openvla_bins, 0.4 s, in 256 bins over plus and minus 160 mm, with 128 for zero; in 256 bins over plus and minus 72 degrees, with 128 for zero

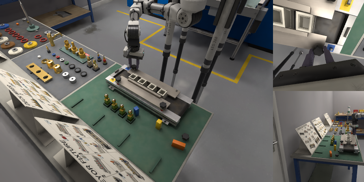R -15 -152 986, 0 68 73, -97 -17 16, 32. Base. Camera 715, 0 -69 -73

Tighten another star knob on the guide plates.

128 128 129 128 185 188 1 128 128 128
